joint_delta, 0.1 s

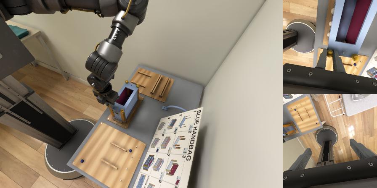R joints 136 27 -95 137 -68 40 -154, 336 -154 516, 0 0 -100, 0 -100 0, 110. L joints 88 37 -125 126 -60 -22 -92, 366 262 149, 0 0 -100, 100 8 0, 17. Torso joints 859. Camera 676 56 735, -29 50 -82, 85 53 2

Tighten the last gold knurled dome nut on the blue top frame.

R499500500501500499501500 L503499493500506500176496
